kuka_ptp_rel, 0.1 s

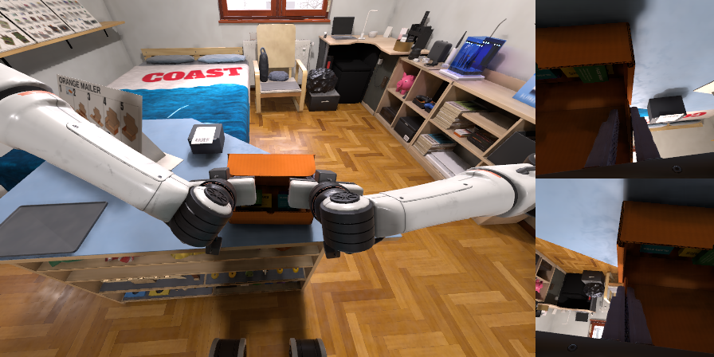R joints 82 34 -97 135 -158 99 103, 490 -110 118, 83 -3 -55, 6 100 4, 2. L joints 115 19 -126 132 -142 82 131, 494 93 117, 82 3 -57, -6 100 -4, 20. Torso joints 261. Base. Head 0 46. Camera 150 0 471, 69 0 -72, 0 -100 0

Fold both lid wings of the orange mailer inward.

R: PTP_REL {A1 -0.02, A2 -0.10, A3 -0.01, A4 -0.07, A5 -0.01, A6 0.03, A7 0.01}
R: GRIP(0.0)
L: PTP_REL {A1 0.75, A2 1.19, A3 1.14, A4 0.92, A5 3.05, A6 -1.56, A7 -2.03}
L: GRIP(19.7)
